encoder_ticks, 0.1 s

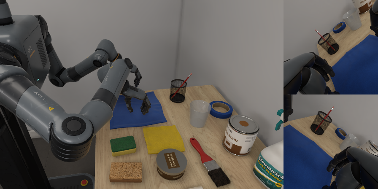R joints 50 53 -55 118 -144 81 -111, 492 -57 74, 1 0 -100, 100 3 1, 33, tips 17 22 123, 26 72 124, 6 72 124, -15 73 121. L joints 4 13 -28 129 -7 -92 30, 490 133 91, 5 2 -100, -100 2 -5, 34, tips 17 -21 124, 26 -72 125, 6 -72 125, -15 -72 121. Torso joints 730. Camera 392 -789 642, 14 82 -55, 99 -16 0
2612,2646,1422,3395,408,2973,785,33,17,22,123,26,72,124,6,72,124,-15,73,121,2090,2200,1725,3515,1963,1004,2385,34,17,-21,124,26,-72,125,6,-72,125,-15,-72,121,730

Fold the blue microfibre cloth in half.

2594,2637,1401,3382,376,2949,795,34,17,22,123,26,73,125,6,71,124,-15,73,121,2052,2197,1718,3491,1958,1032,2416,34,17,-21,124,26,-72,125,6,-72,125,-15,-73,121,731
